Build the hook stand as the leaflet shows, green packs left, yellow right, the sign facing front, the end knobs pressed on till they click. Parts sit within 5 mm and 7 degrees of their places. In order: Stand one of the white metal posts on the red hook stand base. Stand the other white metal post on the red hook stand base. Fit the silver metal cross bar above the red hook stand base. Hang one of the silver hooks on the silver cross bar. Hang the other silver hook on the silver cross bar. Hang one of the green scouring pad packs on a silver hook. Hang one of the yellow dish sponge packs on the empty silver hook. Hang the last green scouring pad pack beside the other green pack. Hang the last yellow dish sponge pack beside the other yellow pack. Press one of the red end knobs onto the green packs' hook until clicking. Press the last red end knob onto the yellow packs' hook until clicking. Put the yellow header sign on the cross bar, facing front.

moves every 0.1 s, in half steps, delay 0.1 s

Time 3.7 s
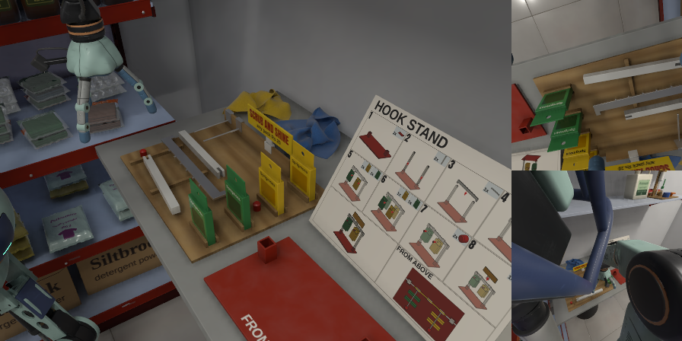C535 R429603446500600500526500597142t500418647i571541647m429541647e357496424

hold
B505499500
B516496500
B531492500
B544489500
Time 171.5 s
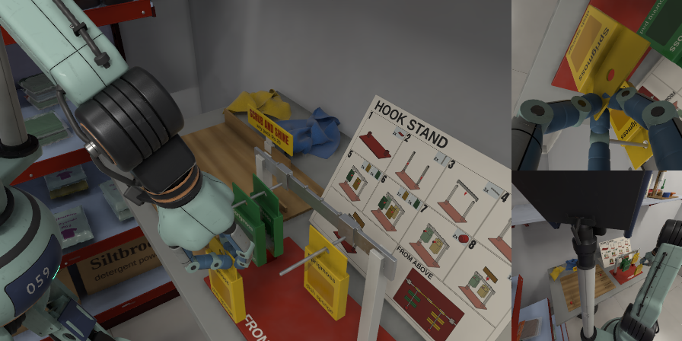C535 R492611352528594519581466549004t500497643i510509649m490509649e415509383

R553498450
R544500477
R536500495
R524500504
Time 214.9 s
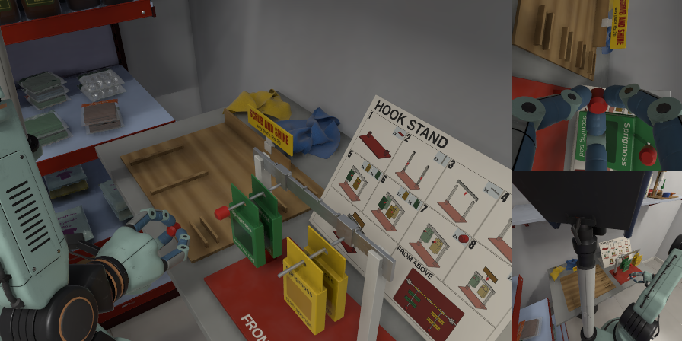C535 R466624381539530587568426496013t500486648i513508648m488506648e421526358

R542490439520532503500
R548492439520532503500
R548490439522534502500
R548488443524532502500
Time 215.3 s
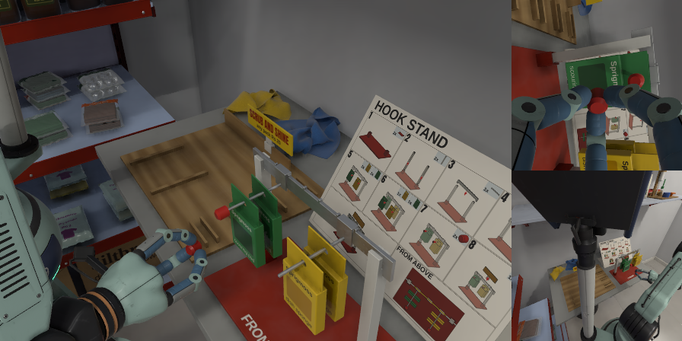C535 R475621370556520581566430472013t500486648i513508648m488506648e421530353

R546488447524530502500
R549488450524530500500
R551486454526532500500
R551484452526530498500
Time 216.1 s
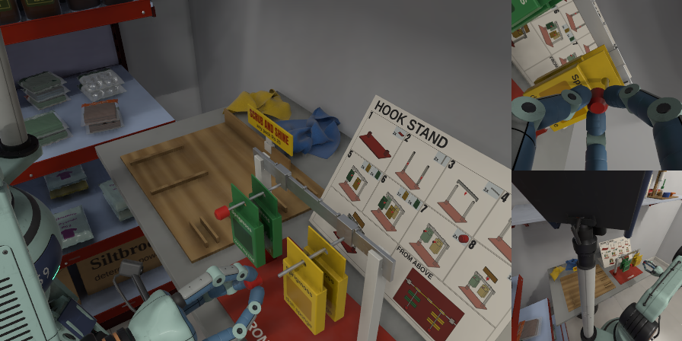C535 R497615348584496555546449427013t500486648i513508648m488506648e425540348

R522496500
R516498505
R510500503
R504500502
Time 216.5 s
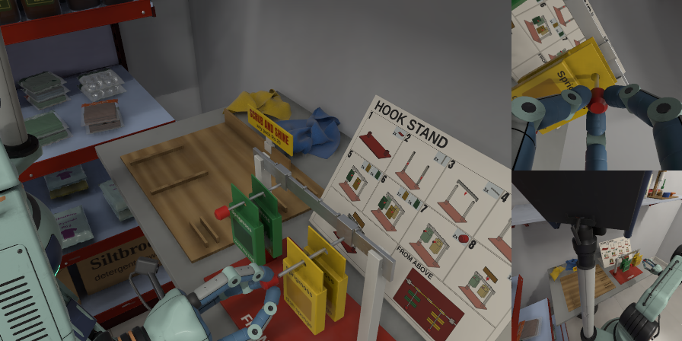C535 R500614348584494553544450425013t500486648i513508648m488506648e426540348

hold
hold
R502500502500502502500
R502500502498502504500
hold
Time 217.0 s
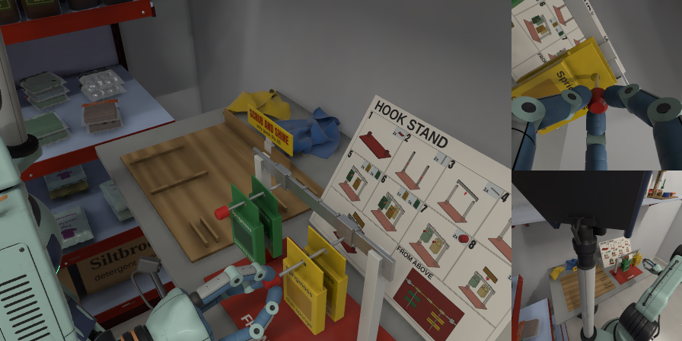C535 R501614348585495553543450425013t500486648i513508648m488506648e427540349

R500500502
hold
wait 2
R502498500
R504498500
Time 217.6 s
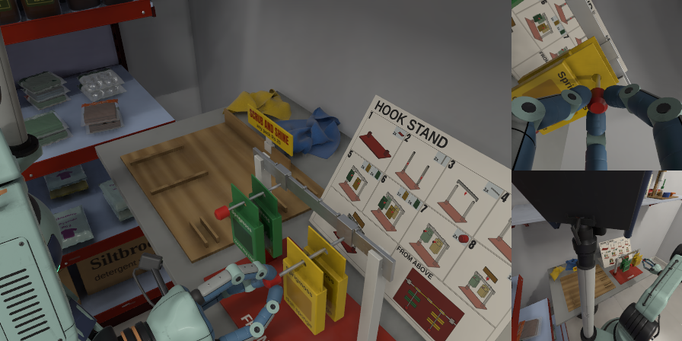C535 R501614349585496552544450425013t500486648i513508648m488506648e426539350

R504500502
R504502502
R504500502
R504500504
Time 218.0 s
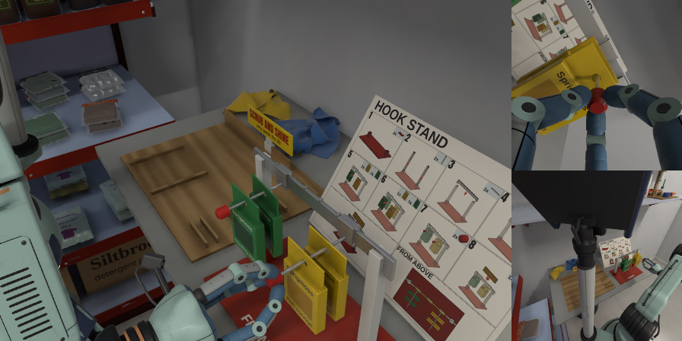C535 R502614349585496552544450425013t500486648i513508648m488506648e427539350

R504500504
R504500504
R504500504
R504500502
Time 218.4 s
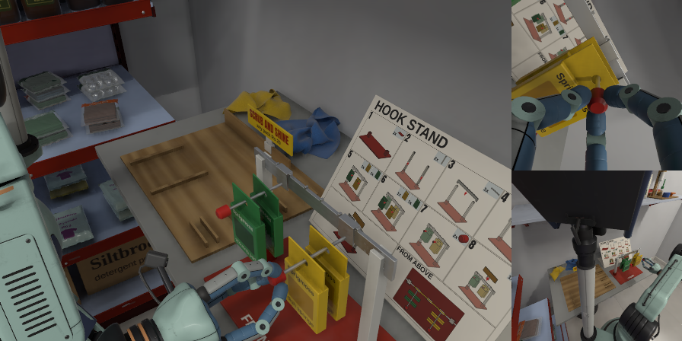C535 R503614350585496552544450425013t500486648i513508648m488506648e427539350

hold
hold
R500500500
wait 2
R502500502
R504498502
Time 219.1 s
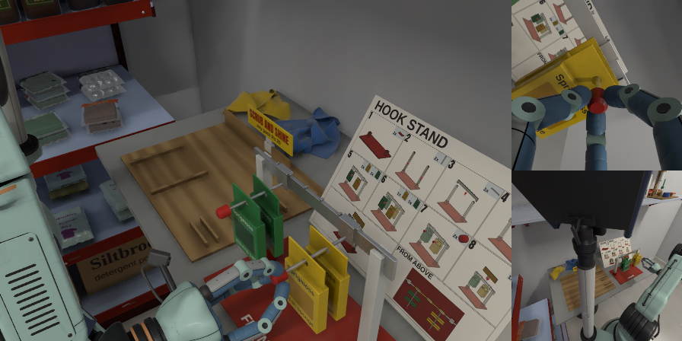C535 R503614350585496552544450425013t500486648i513508648m488506648e428539351

R506498504
R504498504
R504498502
R506498504
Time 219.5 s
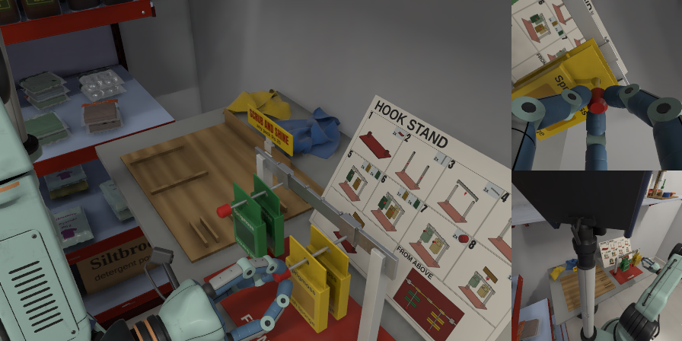C535 R504614350585496552544450425013t500486648i513508648m488506648e428539351

R506498504
R508500503
R508500505
R508500505
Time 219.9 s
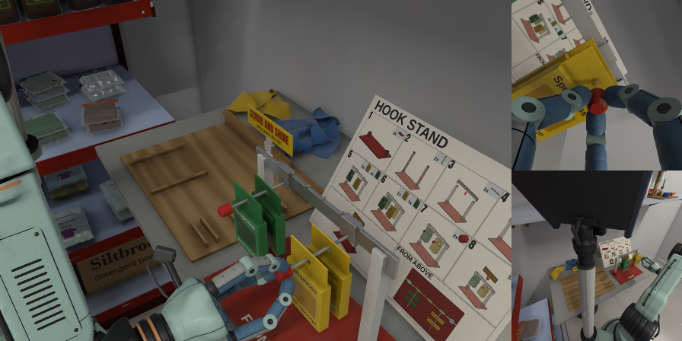C535 R505614351585496552544450425012t500486648i513508647m488506648e428539352

R511500507t500501498i499498498m504499497
R511500507t500501497i498497498m505499496
Rt500502497i497496498m507499496
Ri494495498m509498496
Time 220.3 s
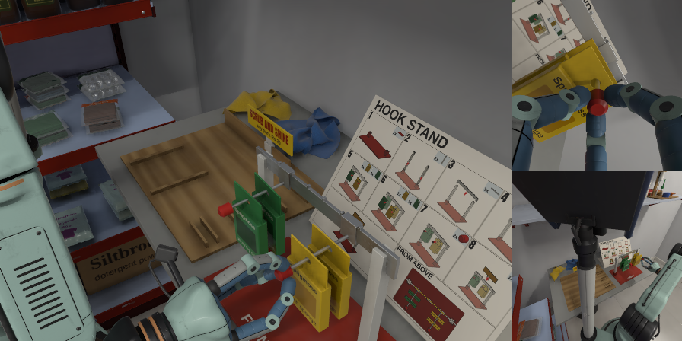C535 R506614351585496552544450425013t500485646i514507647m488506646e429539352

Rt500504499i492495497m511498496
Rt500505500i490495497m512498497
hold
R506500506
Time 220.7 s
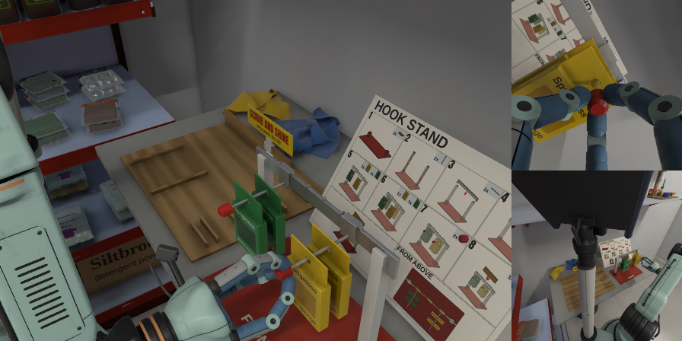C535 R505614351585496552544450425013t500486646i514507647m489507647e429539352

R506500506
R504500504
R500498500
R498500500
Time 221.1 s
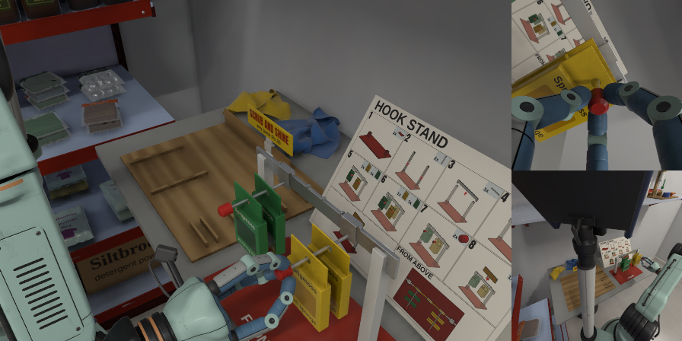C535 R505613351585496552544450425013t500486647i515507648m489507647e428539352

R496502498
R496502498
R494502498
R494502496
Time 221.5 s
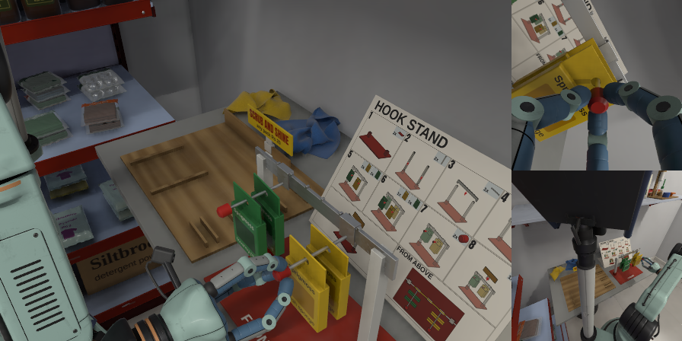C535 R504614350585496552544450425013t500486647i515507648m489507648e428539351

R494502496
R496502496
hold
R498500498
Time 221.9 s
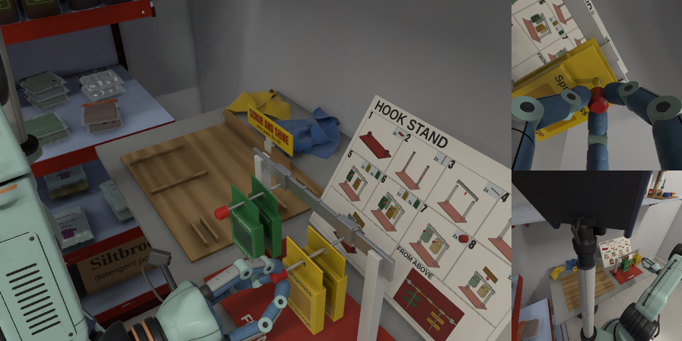C535 R503614350585496552544450425013t500486647i515507648m489507648e428539351

hold
hold
R496502498
R496502496
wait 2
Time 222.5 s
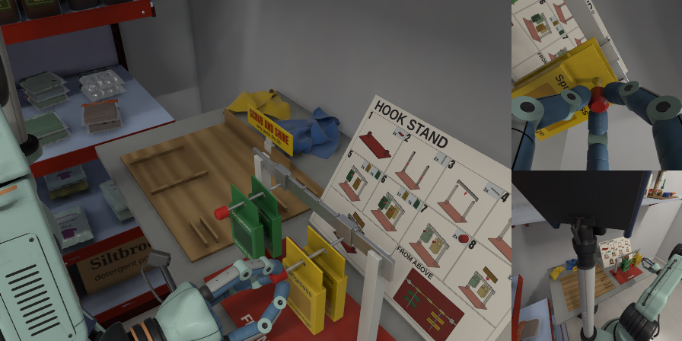C535 R503614350585496552544450425013t500486647i515507649m489508648e428539350

hold
R500500500
R504498502
R506498504
R506498504
R508498505
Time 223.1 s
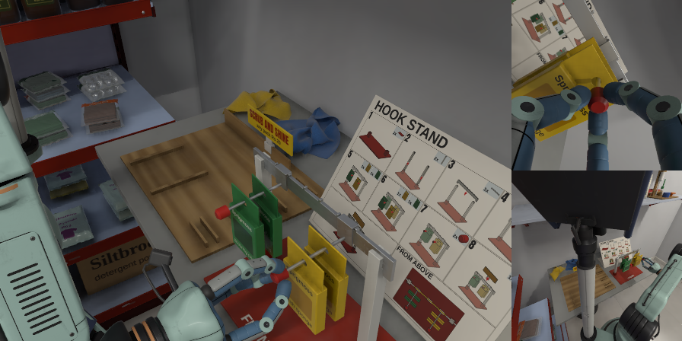C535 R504614350585496552544450425013t500486647i515507649m489508648e428539351

R508498505
R506500506
R506500504
R504502504
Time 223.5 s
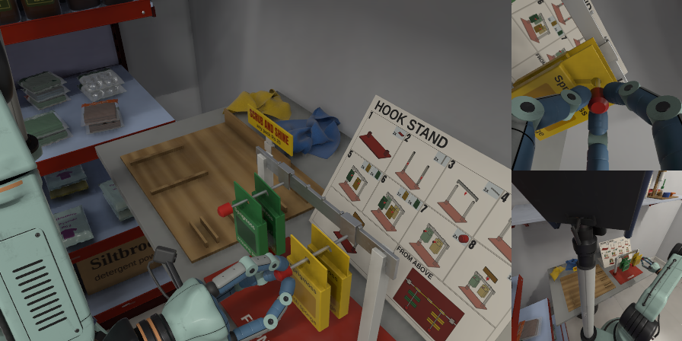C535 R505614351585496552544450425013t500486647i515506648m489508648e428539351

R502502502
R498502500
R496502500t500501499i494501497m501497498
Rt500502498i493502496m501496497
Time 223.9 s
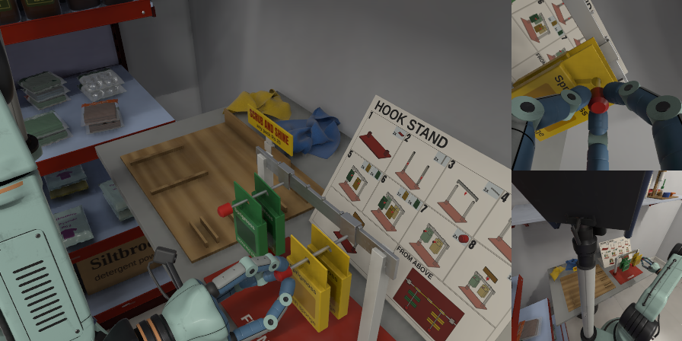C535 R505614351585496552544450425013t500486647i515506648m489508648e428539351

Ri492503496m501495497
Rt500503498i490501495m504494496
Rt500504499i488499495m506493496
Ri488496495m509493496
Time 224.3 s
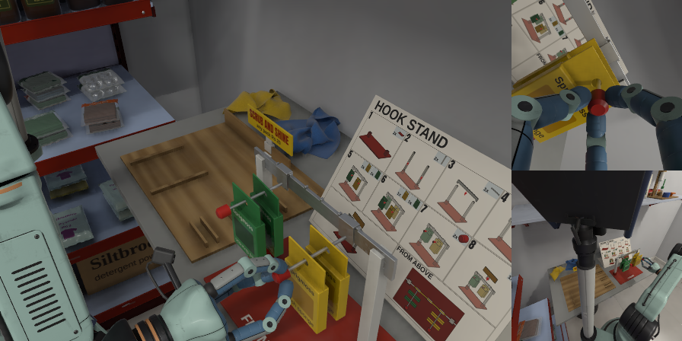C535 R504614351585496552544450425014t500486646i513509647m487507647e428539351

Rt500490500i508505500m493505500
Rt500492497i507503499m494504499
Rt500492497i507503499m494505499
Rt500487499i508504499m493505499
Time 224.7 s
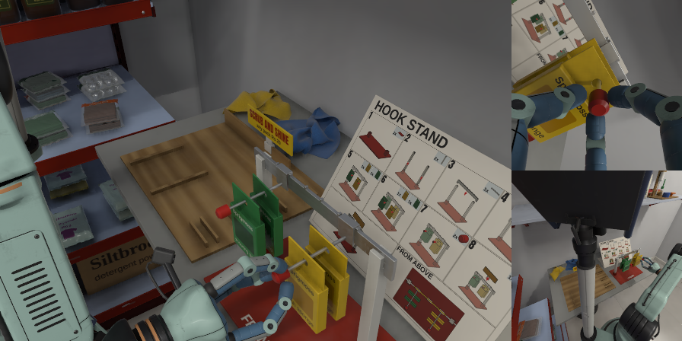C535 R504614351585496552544450425025t500479645i517512646m483509646e428539351

Rt500490502i510505501m491506501
Ri508503501m492505501
Ri504501501
Rt500500501
